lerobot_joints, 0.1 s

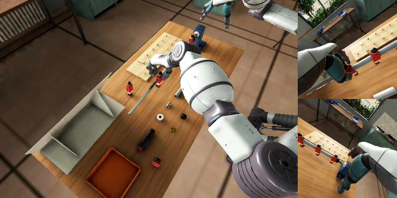R joints 112 33 -48 120 56 -115 63, 690 -75 1064, 0 0 -100, 100 0 0, 119, tips 21 -14 152, 30 130 154, 6 130 155. L joints -27 115 65 110 73 -61 50, 777 344 951, 0 1 -100, -100 0 0, 33, tips 22 -31 153, 33 -84 154, 9 -84 154. Torso joints 289. Camera 502 851 1619, 30 -45 -84, -82 -57 1
{"right_j1.pos": 112.3, "right_j2.pos": 32.6, "right_j3.pos": -47.6, "right_j4.pos": 119.6, "right_j5.pos": 56.2, "right_j6.pos": -115.4, "right_j7.pos": 63.2, "right_grip.pos": 100, "right_thumb_x.pos": 21.3, "right_thumb_y.pos": -13.5, "right_thumb_z.pos": 151.9, "right_index_x.pos": 30.0, "right_index_y.pos": 129.6, "right_index_z.pos": 153.6, "right_middle_x.pos": 5.7, "right_middle_y.pos": 130.2, "right_middle_z.pos": 154.5, "left_j1.pos": -26.6, "left_j2.pos": 114.8, "left_j3.pos": 65.4, "left_j4.pos": 109.7, "left_j5.pos": 73.2, "left_j6.pos": -60.8, "left_j7.pos": 49.7, "left_grip.pos": 27, "left_thumb_x.pos": 21.5, "left_thumb_y.pos": -31.2, "left_thumb_z.pos": 152.8, "left_index_x.pos": 33.2, "left_index_y.pos": -84.0, "left_index_z.pos": 154.2, "left_middle_x.pos": 8.8, "left_middle_y.pos": -84.5, "left_middle_z.pos": 154.4, "t1.pos": 289.4}

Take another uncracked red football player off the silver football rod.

{"right_j1.pos": 112.2, "right_j2.pos": 32.7, "right_j3.pos": -47.6, "right_j4.pos": 119.6, "right_j5.pos": 56.2, "right_j6.pos": -115.3, "right_j7.pos": 63.2, "right_grip.pos": 100, "right_thumb_x.pos": 21.2, "right_thumb_y.pos": -13.5, "right_thumb_z.pos": 151.9, "right_index_x.pos": 30.0, "right_index_y.pos": 129.5, "right_index_z.pos": 153.6, "right_middle_x.pos": 5.7, "right_middle_y.pos": 130.2, "right_middle_z.pos": 154.5, "left_j1.pos": -27.6, "left_j2.pos": 114.7, "left_j3.pos": 64.6, "left_j4.pos": 110.2, "left_j5.pos": 71.7, "left_j6.pos": -59.5, "left_j7.pos": 50.7, "left_grip.pos": 27, "left_thumb_x.pos": 21.7, "left_thumb_y.pos": -30.7, "left_thumb_z.pos": 152.8, "left_index_x.pos": 33.2, "left_index_y.pos": -83.4, "left_index_z.pos": 154.2, "left_middle_x.pos": 8.7, "left_middle_y.pos": -85.1, "left_middle_z.pos": 154.4, "t1.pos": 289.8}
